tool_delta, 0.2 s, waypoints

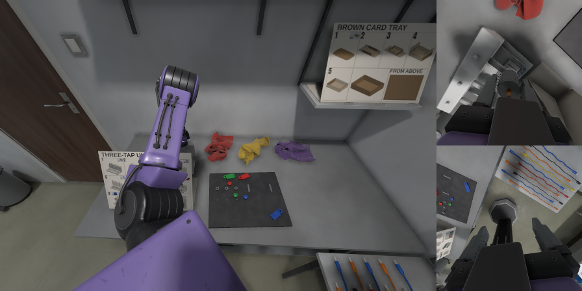R 370 290 -5, 0 100 0, 60 0 -80, 94. L -197 640 598, 0 100 1, 45 0 -89, 51. Base. Head 53 45. Camera 783, 0 71 70, 100 0 0

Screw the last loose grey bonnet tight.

R500500499 L500500501500500387500 B500500500
